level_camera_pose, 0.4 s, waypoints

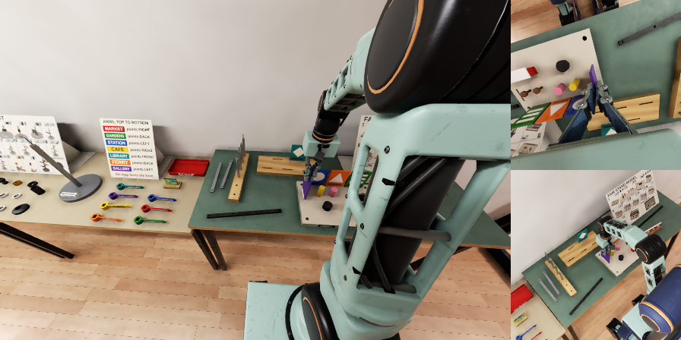R 203 479 433, 0 100 0, -100 0 6, 4. Base. Camera 618, 0 72 70, 100 0 0
R551620358500600500400500506004 B500500500

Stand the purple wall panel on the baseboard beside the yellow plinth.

R552621359500600500400500507000
